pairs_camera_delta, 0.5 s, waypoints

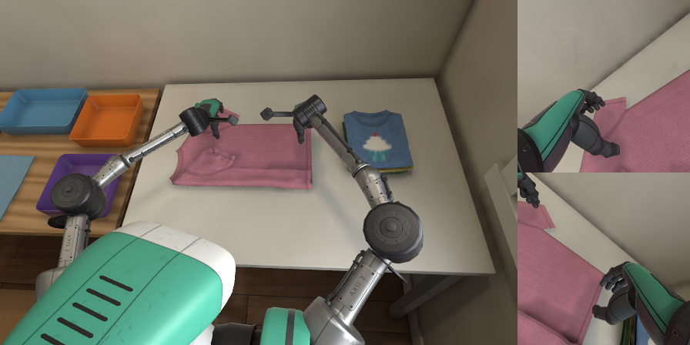R 125 -118 983, 9 56 82, 6 -83 56, 39, tips 15 20 124, 21 74 125, 4 74 125, -12 74 122, -28 76 109. L -134 -164 1091, 10 35 93, -5 94 -34, 80, tips 15 0 125, 21 -94 125, 4 -94 125, -12 -95 122, -28 -96 107. Base. Camera 1642, -9 -54 -84

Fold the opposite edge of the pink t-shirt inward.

R: position x=+0 y=-6 z=-2 rotation rx=+1.0 ry=+0.0 rz=+0.0 thumb thumb_x=+0 thumb_y=+0 thumb_z=+0 index index_x=+0 index_y=+0 index_z=+0 middle middle_x=+0 middle_y=+0 middle_z=+0 ring ring_x=+0 ring_y=+0 ring_z=+0 little little_x=+0 little_y=+0 little_z=+0 | L: position x=-2 y=-20 z=-13 rotation rx=-2.0 ry=-0.1 rz=+0.4 grip=-1 thumb thumb_x=+0 thumb_y=+0 thumb_z=+0 index index_x=+0 index_y=+0 index_z=+0 middle middle_x=+0 middle_y=+0 middle_z=+0 ring ring_x=+0 ring_y=+0 ring_z=+0 little little_x=+0 little_y=+1 little_z=+0 | base forward=+0 left=+0 turn_left=+0.0
